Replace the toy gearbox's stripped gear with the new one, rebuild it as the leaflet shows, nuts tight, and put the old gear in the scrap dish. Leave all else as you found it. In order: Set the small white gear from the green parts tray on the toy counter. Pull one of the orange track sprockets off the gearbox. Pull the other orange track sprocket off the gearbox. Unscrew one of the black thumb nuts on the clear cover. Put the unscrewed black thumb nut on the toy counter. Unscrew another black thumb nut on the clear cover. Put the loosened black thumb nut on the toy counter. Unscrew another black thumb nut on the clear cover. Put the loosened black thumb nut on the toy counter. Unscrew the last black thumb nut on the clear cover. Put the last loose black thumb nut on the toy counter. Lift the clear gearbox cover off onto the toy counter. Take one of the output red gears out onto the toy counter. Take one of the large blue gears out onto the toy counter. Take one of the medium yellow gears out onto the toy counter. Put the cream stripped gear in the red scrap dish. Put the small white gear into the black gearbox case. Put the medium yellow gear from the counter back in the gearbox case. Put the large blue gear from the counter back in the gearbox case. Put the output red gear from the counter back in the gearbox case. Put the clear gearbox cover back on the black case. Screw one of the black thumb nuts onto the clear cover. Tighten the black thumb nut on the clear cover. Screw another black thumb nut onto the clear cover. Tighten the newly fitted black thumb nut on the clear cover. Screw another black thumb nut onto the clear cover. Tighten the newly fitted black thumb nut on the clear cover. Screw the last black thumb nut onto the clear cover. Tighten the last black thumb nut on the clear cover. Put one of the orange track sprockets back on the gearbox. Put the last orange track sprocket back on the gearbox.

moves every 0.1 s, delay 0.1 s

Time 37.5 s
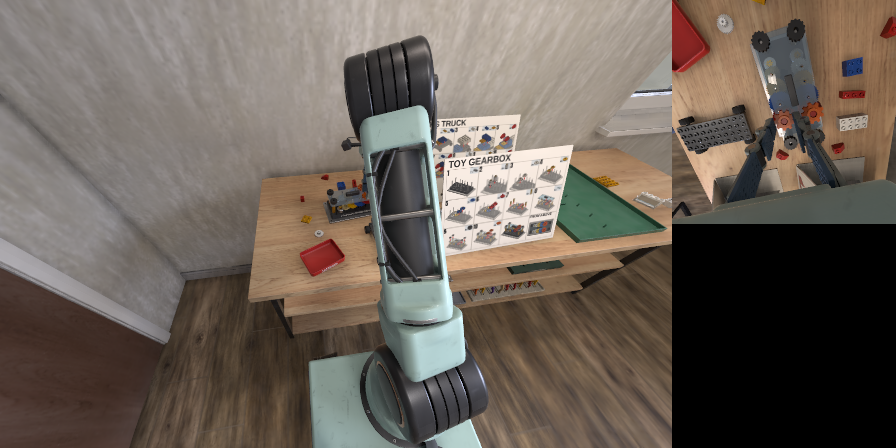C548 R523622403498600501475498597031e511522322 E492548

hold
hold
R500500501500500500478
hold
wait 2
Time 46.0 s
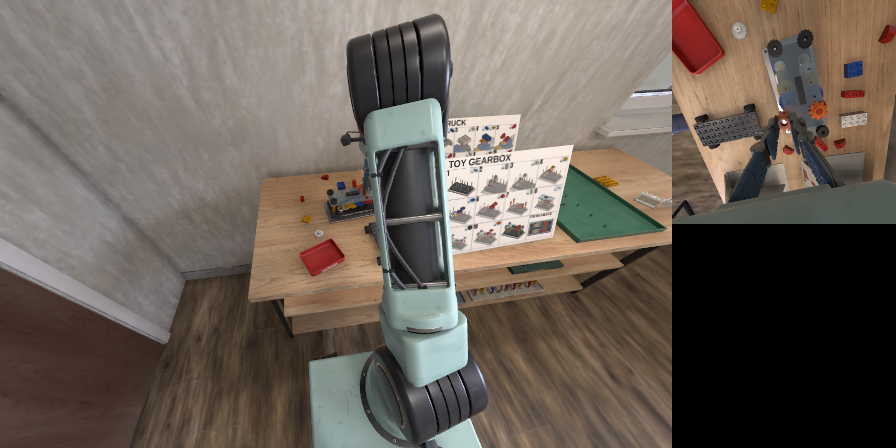C548 R522615397498600502475498597020e511517315 E492548

R494502464
R494504462
R494506463
R493508463
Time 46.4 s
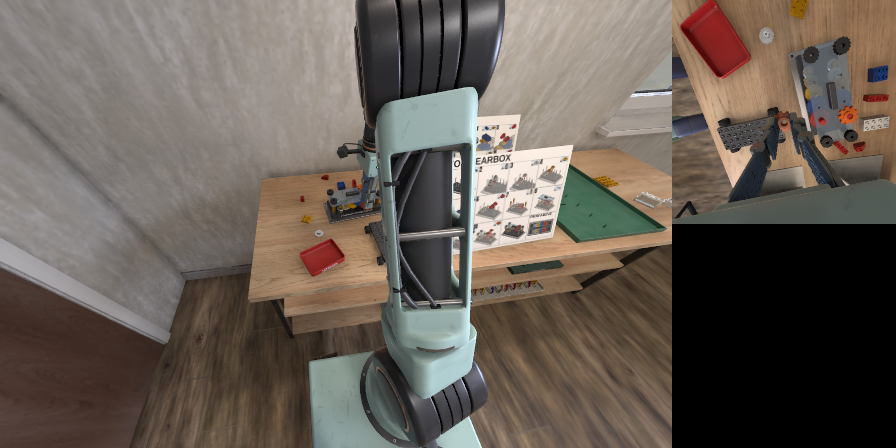C548 R519616382498600502475497597020e512509303 E492548

R494510463
R494512463
R495513463
R496514462
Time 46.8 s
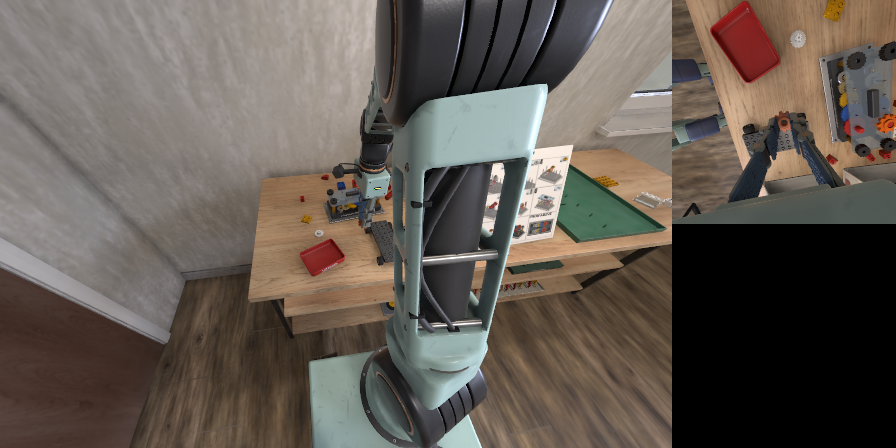C548 R516621365498600502475498597020e514504291 E492548

R499515462
R501516464
R502518468
R502520474
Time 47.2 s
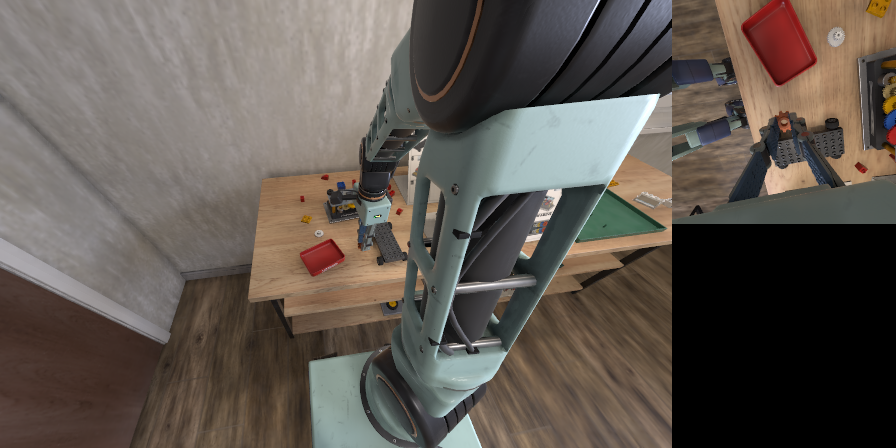C548 R516628349498600502475498597020e518501282 E492548

R501522484
R500520494
R500515499
R500509500
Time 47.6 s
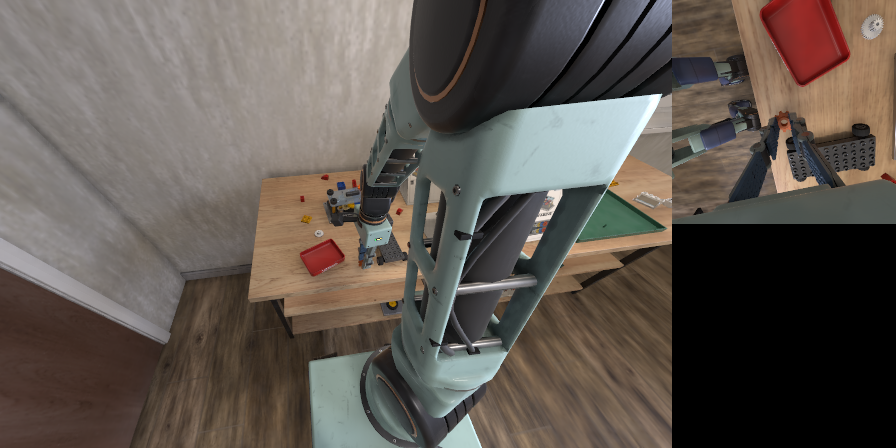C548 R516637341498600501475498597020e517502284 E492548

R500505500
R500503500
R500503500
R500504500
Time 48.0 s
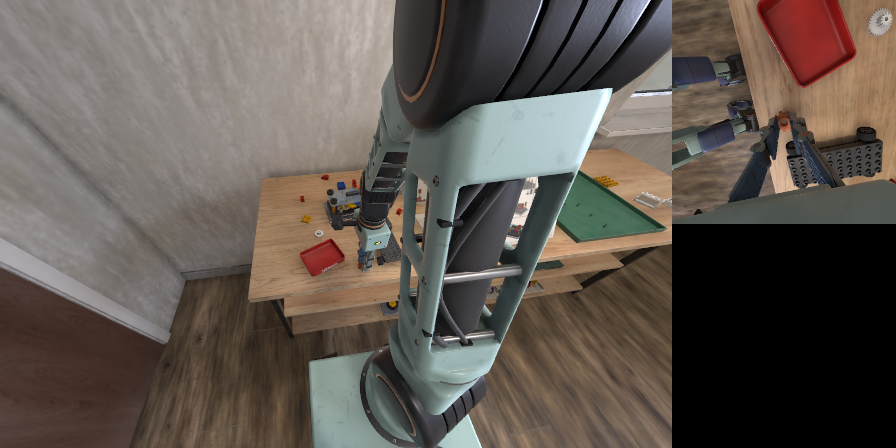C548 R516640341498600501475498597020e516503286 E492548

R500504500
hold
R500501499
hold
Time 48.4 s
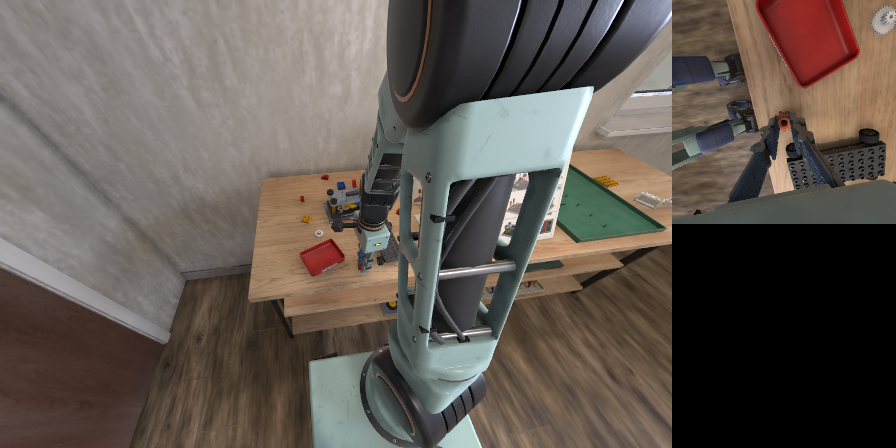C548 R516641341498600501475498597020e515503288 E492548

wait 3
R500501500
hold
hold
R500501500500500500514
R500501500500500500510
hold
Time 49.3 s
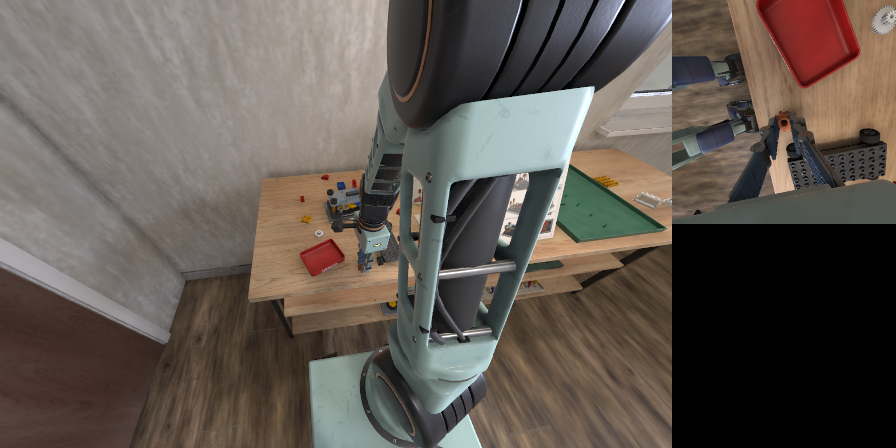C548 R516641341498600501475498597021e515503288 E492548

hold
hold
hold
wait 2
R500498500
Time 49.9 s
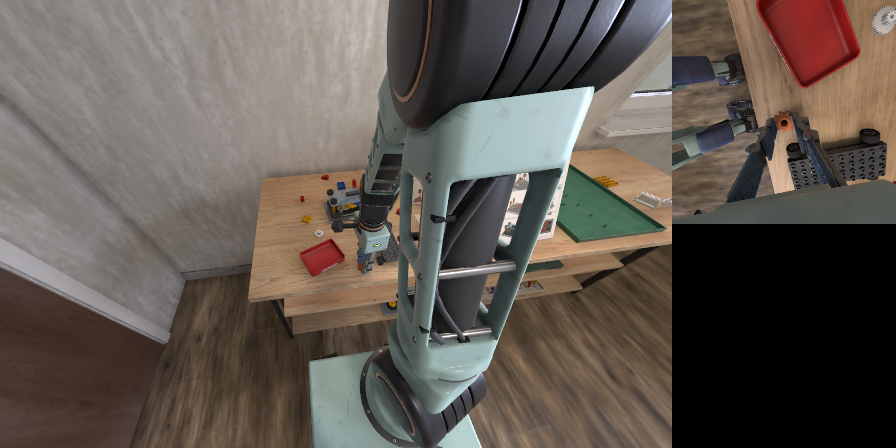C548 R516641341498600501475498597030e515503288 E492548

R501494501
R501486501
R501480501
R501475507
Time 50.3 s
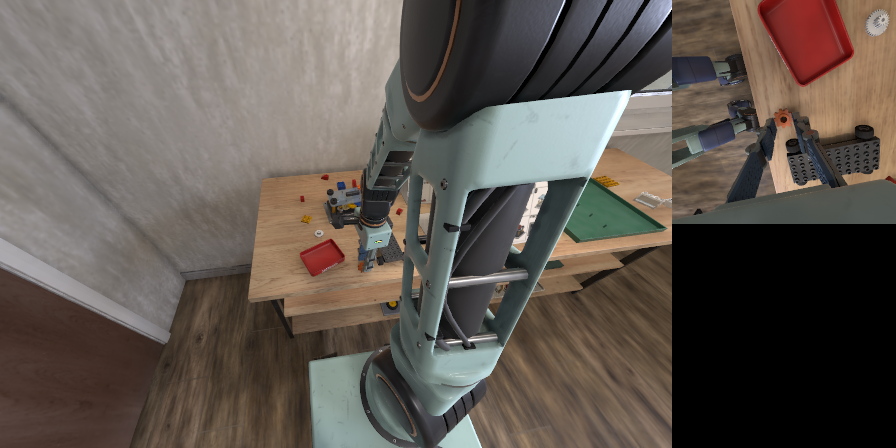C548 R516637341498600501475498597030e517502285 E492548

R501473516
R502476525
R502480532
R503483537
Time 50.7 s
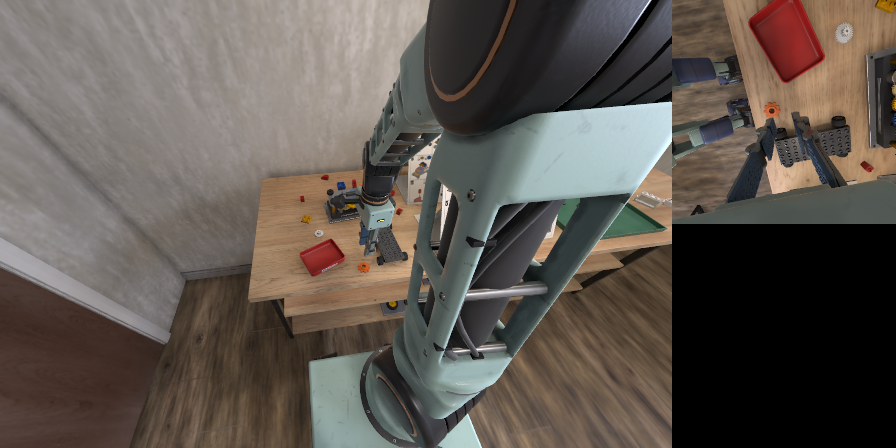C548 R517626349498600501475498597030e519501281 E492548

R503486537
R503489537
R503490537
R504491538
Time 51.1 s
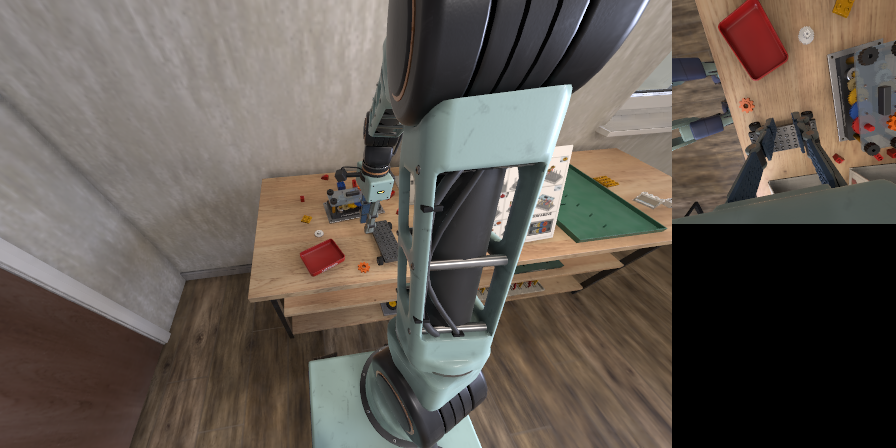C548 R519620366498600501475499597030e515504290 E492548

R503491539
R504492540
R504493540
R503495539
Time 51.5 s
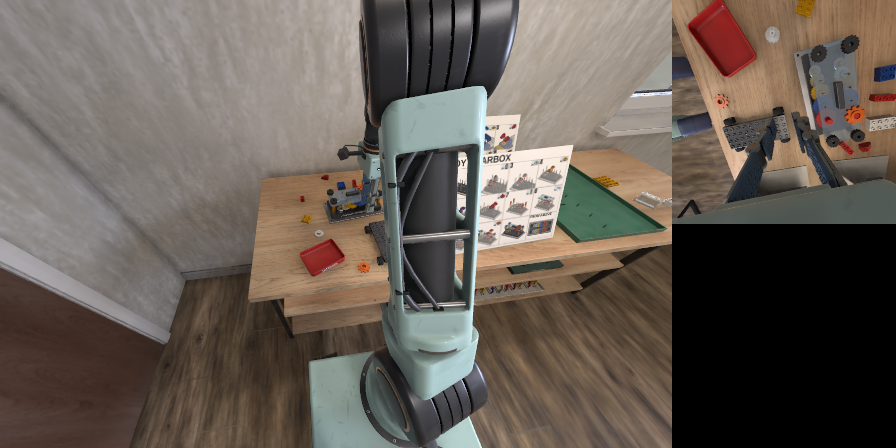C548 R520616383498600501475499597030e512509303 E492548

R502496540
R500498540
R499500540
R499502537
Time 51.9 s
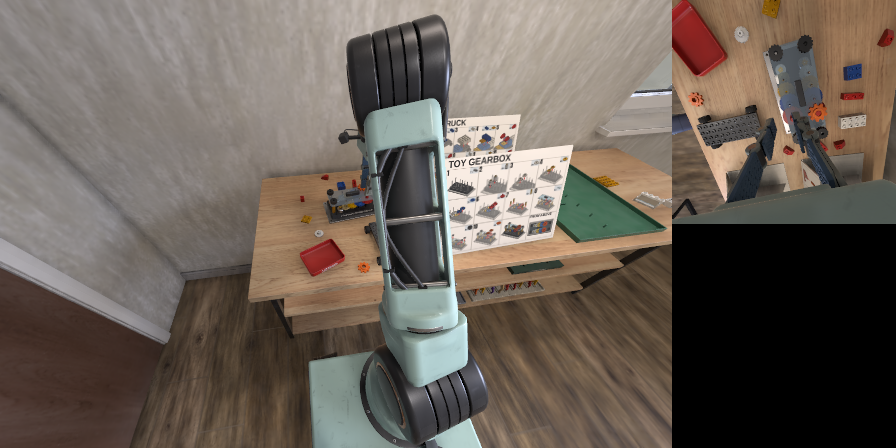C548 R521614401498600500475499597030e511518316 E492548

R499505533
R498508526
R498510518
R499509509
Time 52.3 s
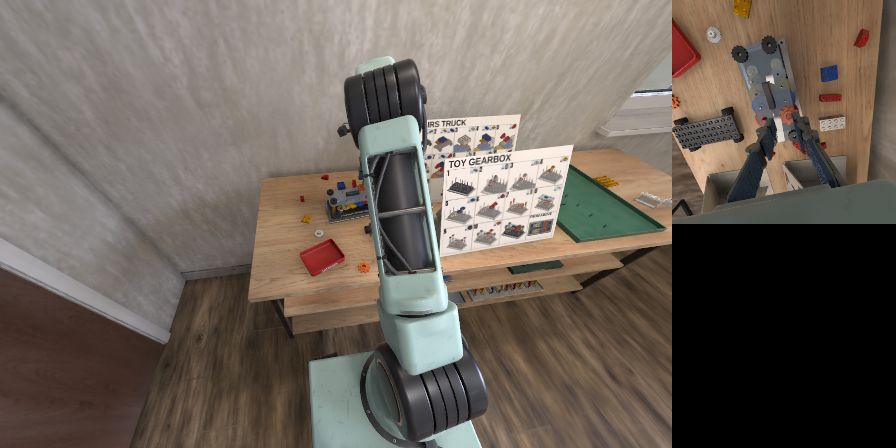C548 R520617414498600500475499597030e512529328 E492548

R499507502
R500505500
R500504500
R500504499
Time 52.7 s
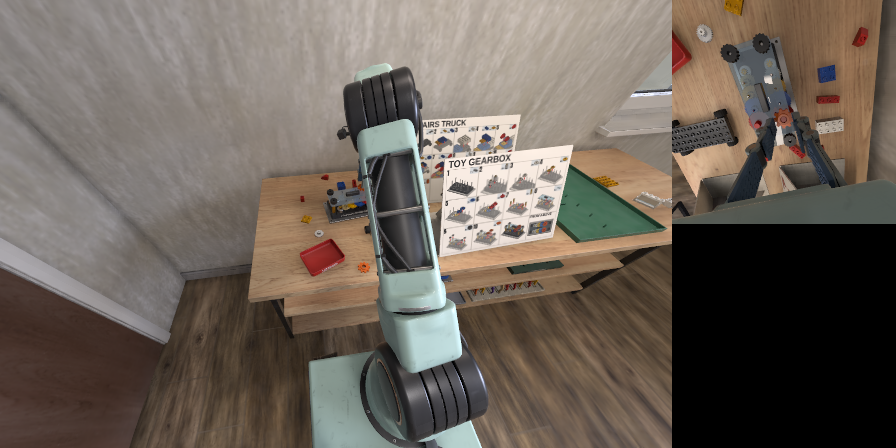C548 R520620415498600501475498597030e511531330 E492548

R500505499
R500505500
R500505501
R500504500
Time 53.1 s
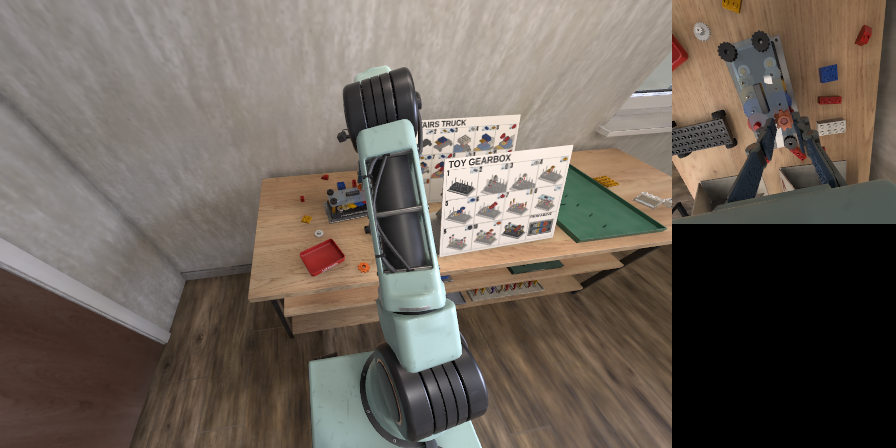C548 R520622415498600501475498597030e511531330 E492548

R500503500
hold
hold
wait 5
R500501500500500500490
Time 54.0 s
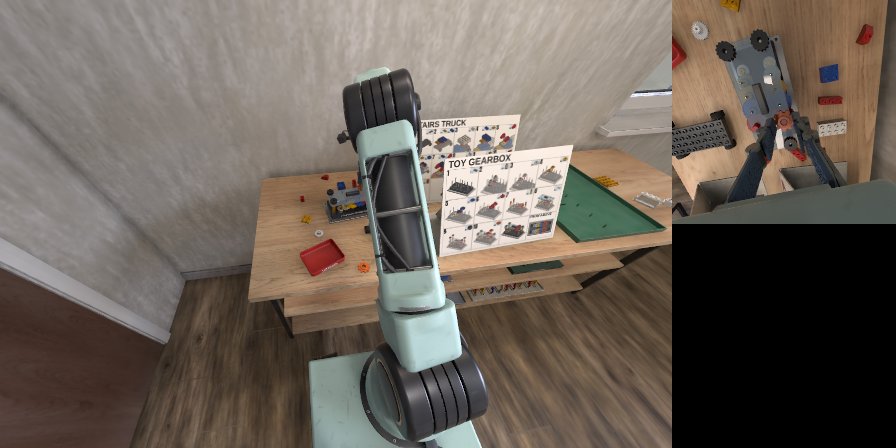C548 R520623415498600501475498597030e511532331 E492548

R500501500500500500490
R500501500500500500490
R500500500500500500490
hold
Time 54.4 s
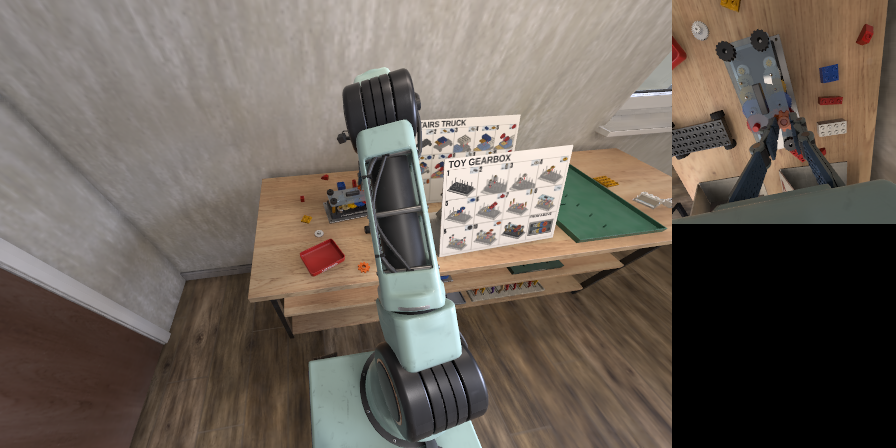C548 R520623415498600501475498597021e511532331 E492548

hold
hold
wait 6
R500498500
R500496500
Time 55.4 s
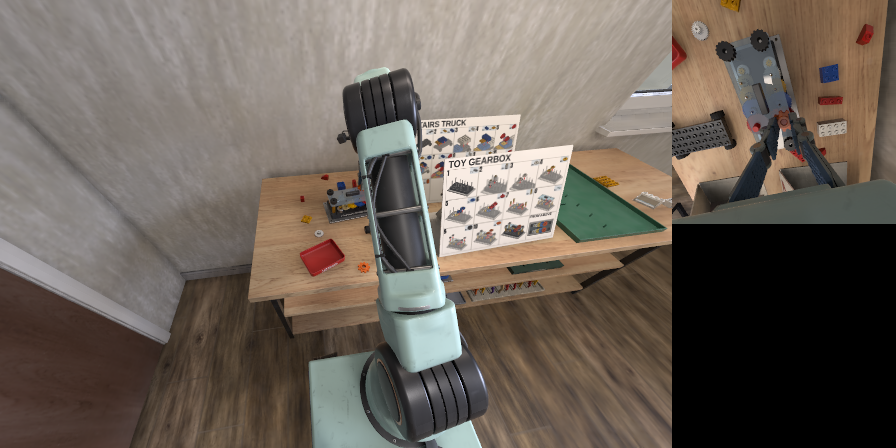C548 R520623415498600501475498597020e511532331 E492548

R500494500
R500493500
R500492501
R500492500
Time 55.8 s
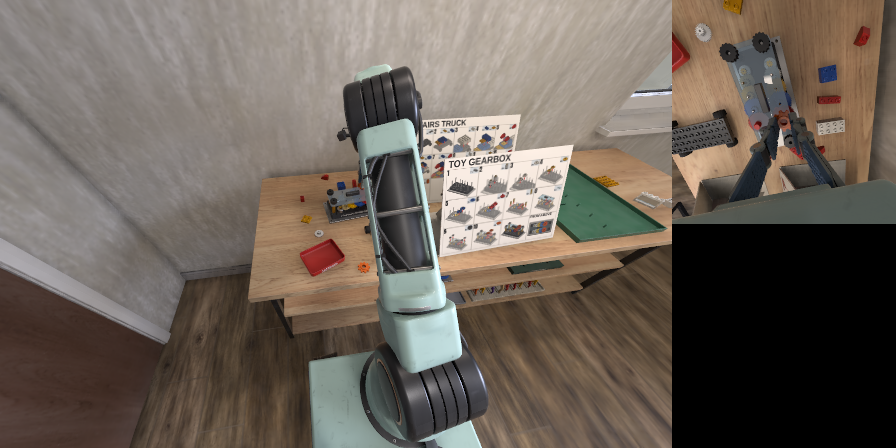C548 R520620415498600501475498597020e511531330 E492548

R500492500
R500492499
R501494499
R501496500
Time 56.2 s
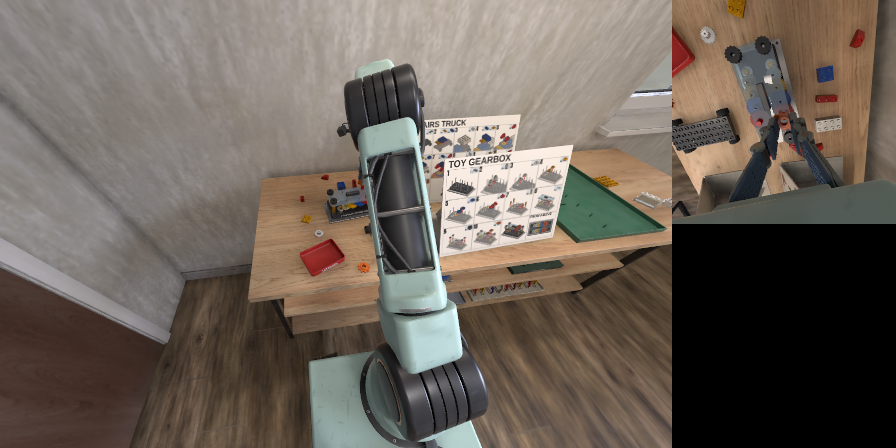C548 R520617415498600501475498597020e512530329 E492548

hold
R500499500
hold
hold
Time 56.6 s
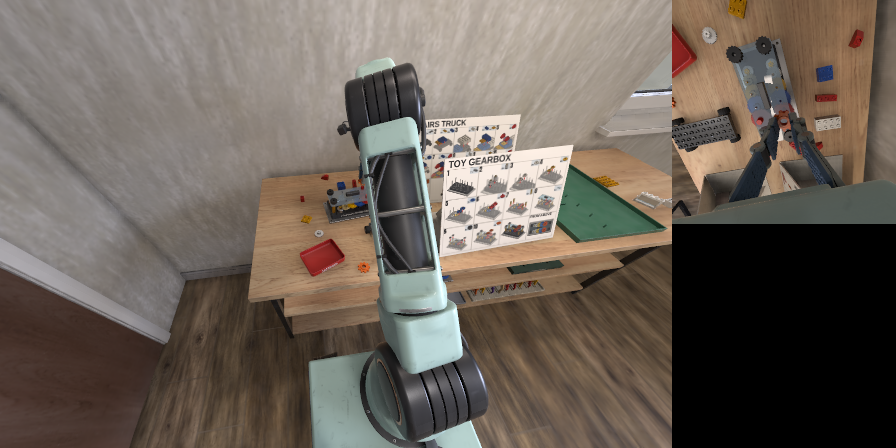C548 R520616415498600501475498597020e512530329 E492548

hold
R500500497
R499499493
R499497487
R500496481
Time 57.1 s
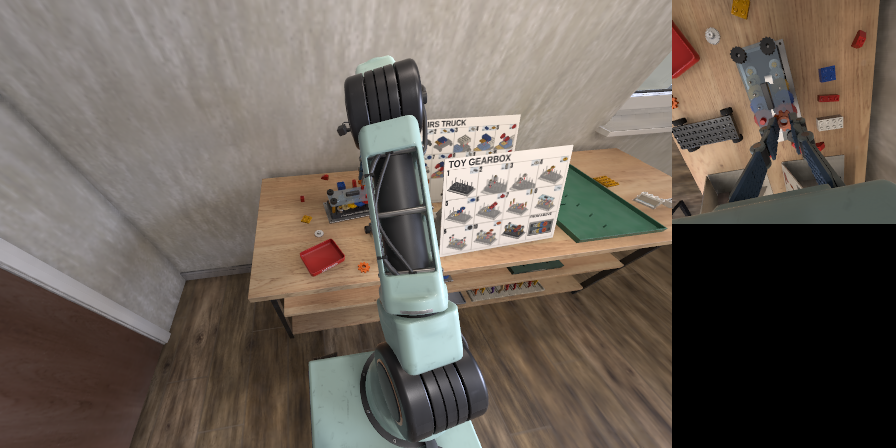C548 R520616413498600502475498597020e512528328 E492548

R499497473
R497498467
R495499463
R495502462
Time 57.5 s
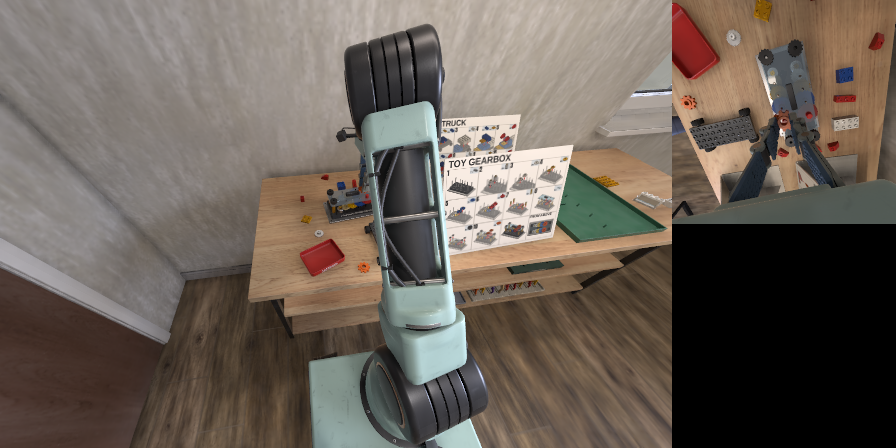C548 R519614400498600502475497597020e511520318 E492548

R494505462
R492507463
R492510462
R493512463
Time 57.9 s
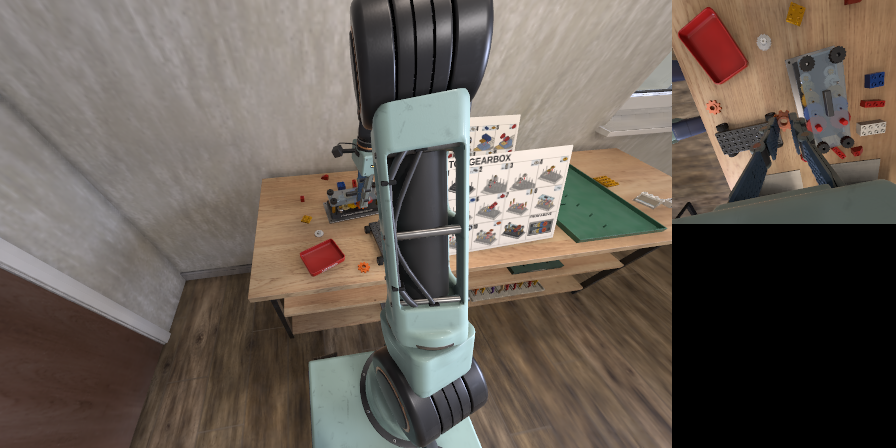C548 R516617383498600502475498597020e511511305 E492548

R494513463
R495515464
R497517465
R499519466
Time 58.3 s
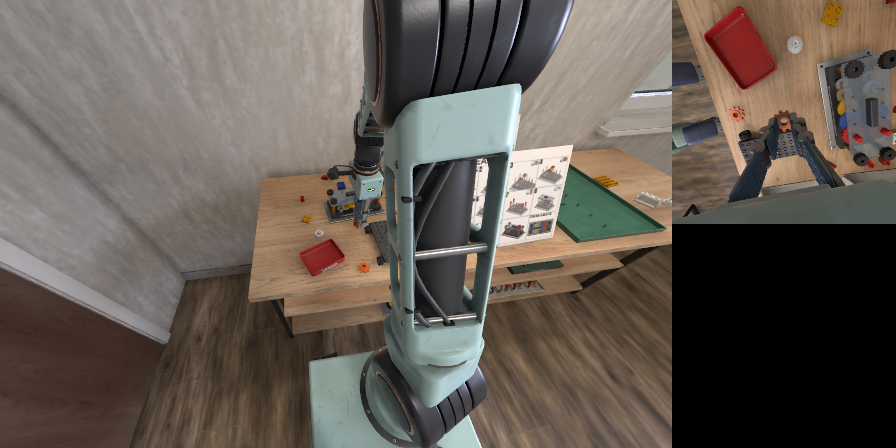C548 R513624367498600502475498597020e512506295 E492548

R501521470
R502523475
R501522486
R500520495
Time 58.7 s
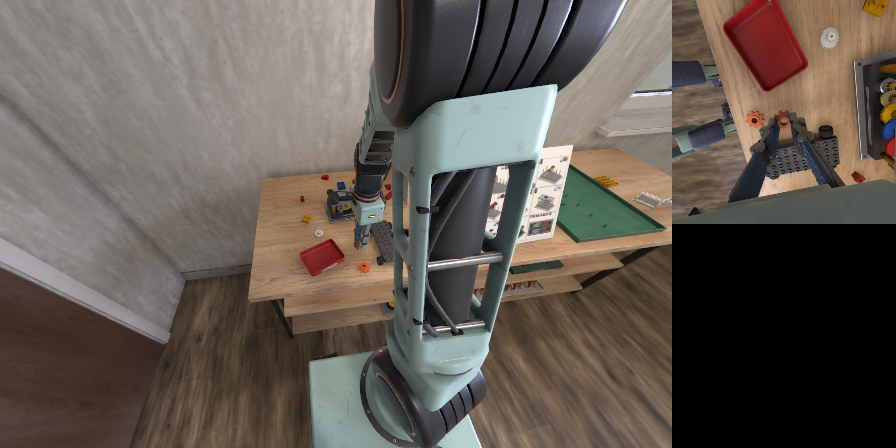C548 R514633355498600502475498597020e514504291 E492548

R500516499
R500510500
R500505500
R500503501
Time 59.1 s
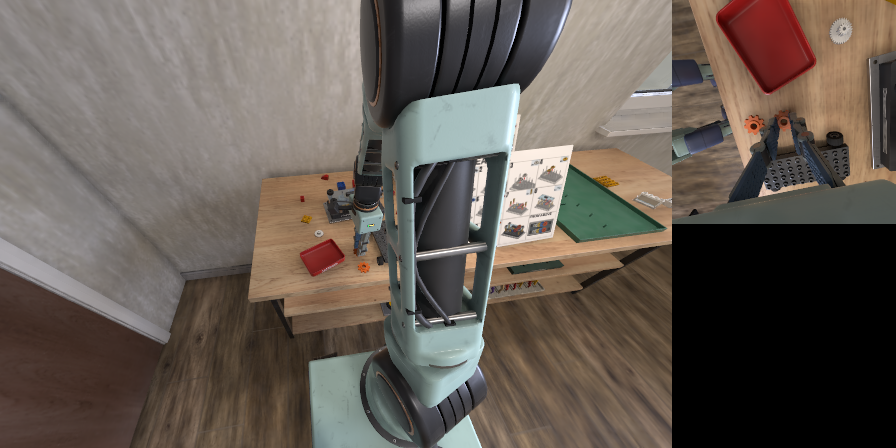C548 R514639354498600501475498597020e512506295 E492548

R501503501
R501504500
R500504500
R500503500
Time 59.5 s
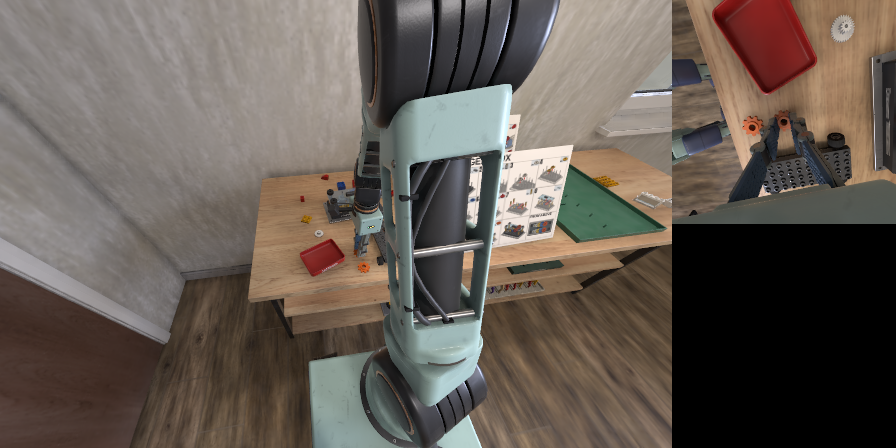C548 R514641355498600501475498597020e512506296 E492548

hold
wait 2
R500501500500500500514
R500501500500500500513
hold
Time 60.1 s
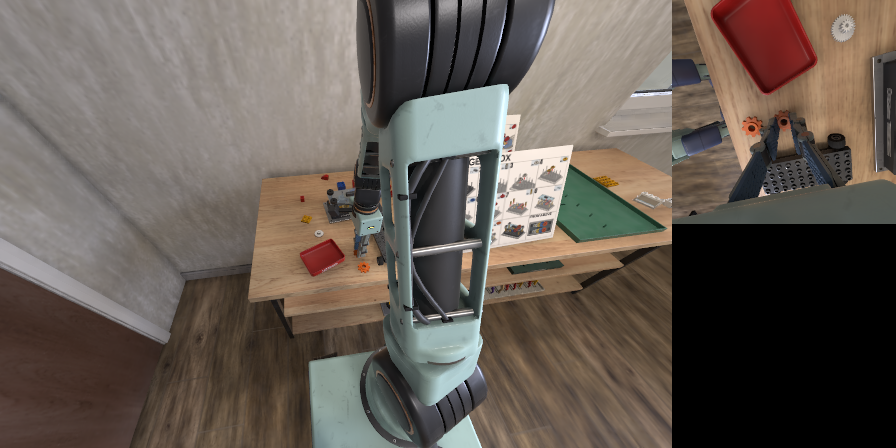C548 R514641355498600501475498597021e512507297 E492548

hold
hold
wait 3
R500498500500500500504
R500493500
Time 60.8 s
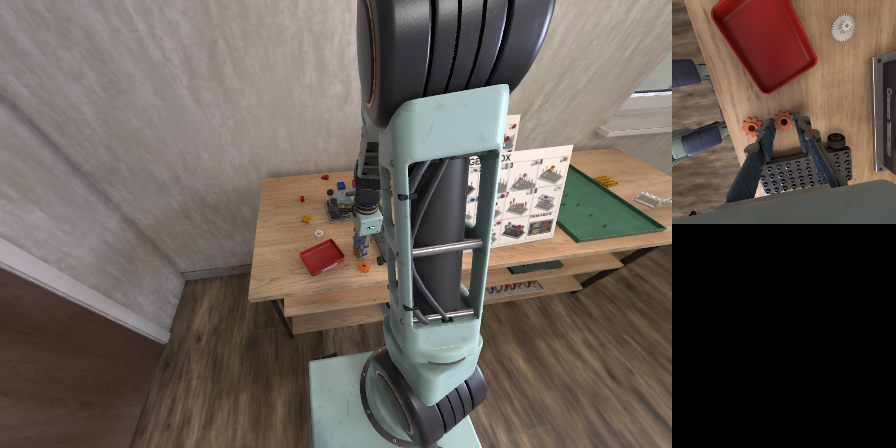C548 R514641355498600502475498597033e512507297 E492548

R500485500
R499479501500501500497
R497474504500505500500
R495472509500511500500
